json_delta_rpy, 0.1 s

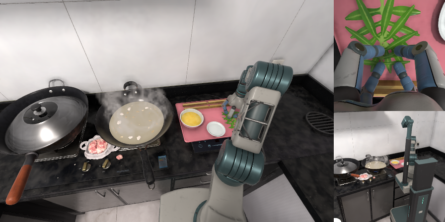R 614 -208 67, 0 0 -100, 54 84 0, 34, tips 0 -26 158, 26 0 158, 0 26 158, -26 0 158. Base. Head 2 49. Camera 17 166 756, 66 2 -75, 3 -100 0

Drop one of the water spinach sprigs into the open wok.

{"arm": {"position": {"x": 0.9, "y": -4.8, "z": 0.0}, "rotation": {"roll": -0.5, "pitch": 0.0, "yaw": 3.4}, "middle": {"middle_x": 0.0, "middle_y": 0.2, "middle_z": -1.1}}}
